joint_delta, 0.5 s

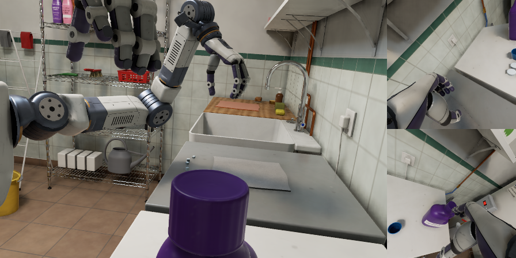R joints 125 0 -74 63 -99 104 -119, 538 72 1220, 0 0 -100, 100 0 0, 96, tips 15 -12 123, 21 106 124, 4 106 125, -13 107 122, -28 104 102. L joints 29 85 32 96 83 -114 8, 356 560 1132, 1 -1 -100, -99 -12 -1, 47, tips 15 -15 125, 21 -76 125, 4 -78 125, -12 -79 122, -27 -78 109. Torso joints 554. Base. Camera 803 -118 1228, -60 76 -24, 77 63 7

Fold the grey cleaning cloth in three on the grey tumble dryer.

R502498502495499502497500 L178445834504436489446496t500497500i500501500m500501500r500501500l500500500 T498 B500500500
